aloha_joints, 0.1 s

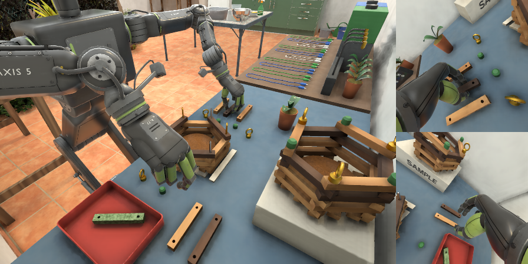R joints 113 44 -110 102 73 -64 63, 557 -188 161, -1 -1 -100, 100 1 -1, 33, tips 15 23 124, 24 71 125, 6 71 125, -10 40 66, -21 39 59. L joints 97 74 -116 122 46 -52 67, 447 304 16, 0 -1 -100, -100 -1 0, 14, tips 15 -29 124, 24 -58 126, 6 -59 125, -10 -40 65, -21 -39 58. Torso joints 392. Base. Camera 758 -379 482, -45 64 -62, 83 56 -3
[1.690, 1.290, -2.029, 2.136, 0.796, -0.907, 1.177, 0.15, 0.015, -0.029, 0.124, 0.024, -0.058, 0.126, 0.006, -0.059, 0.125, -0.010, -0.040, 0.065, -0.021, -0.039, 0.058, 1.971, 0.770, -1.923, 1.775, 1.269, -1.109, 1.094, 0.35, 0.015, 0.023, 0.124, 0.024, 0.071, 0.125, 0.006, 0.071, 0.125, -0.010, 0.040, 0.066, -0.021, 0.039, 0.059, 0.392, 0.000, 0.000, 0.000]

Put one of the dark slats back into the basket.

[1.711, 1.300, -2.016, 2.146, 0.830, -0.926, 1.152, 0.00, 0.016, -0.041, 0.122, 0.023, -0.052, 0.124, 0.006, -0.056, 0.124, -0.010, -0.040, 0.063, -0.020, -0.040, 0.055, 1.971, 0.770, -1.923, 1.775, 1.269, -1.109, 1.094, 0.35, 0.015, 0.023, 0.124, 0.024, 0.072, 0.125, 0.006, 0.070, 0.125, -0.010, 0.040, 0.066, -0.021, 0.039, 0.059, 0.392, 0.000, 0.000, 0.000]
